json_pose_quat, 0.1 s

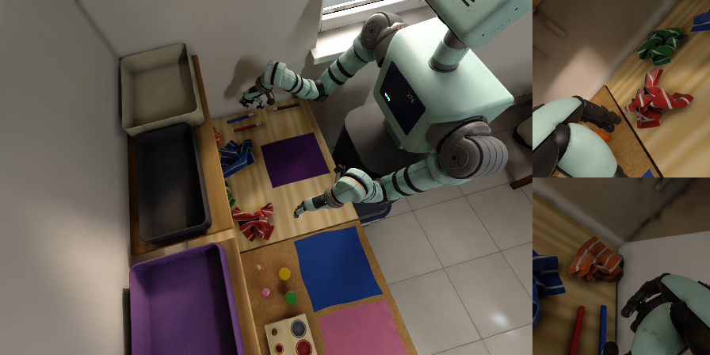R 506 -269 180, 0 0 -100, 89 -46 0, 19, tips 14 17 91, 14 61 92, 5 36 62. L 420 203 183, 0 0 -100, -100 0 0, 81, tips 13 10 103, 18 -89 104, 3 -90 105. Base. Camera 568 387 955, -4 -40 -92, -96 25 -7
{"right": {"position": [0.506, -0.269, 0.180], "rotation": [0.002, -0.856, -0.518, 0.000], "gripper": 0.019, "thumb": [0.014, 0.017, 0.091], "index": [0.014, 0.061, 0.092], "middle": [0.005, 0.036, 0.062]}, "left": {"position": [0.420, 0.203, 0.183], "rotation": [0.000, 0.707, -0.707, -0.001], "gripper": 0.081, "thumb": [0.013, 0.010, 0.103], "index": [0.018, -0.089, 0.104], "middle": [0.003, -0.090, 0.105]}, "base": [0.000, 0.000, 0.000]}

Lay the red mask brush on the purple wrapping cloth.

{"right": {"position": [0.508, -0.273, 0.167], "rotation": [0.000, -0.887, -0.461, 0.001], "thumb": [0.014, 0.018, 0.091]}, "left": {"position": [0.420, 0.202, 0.183]}}
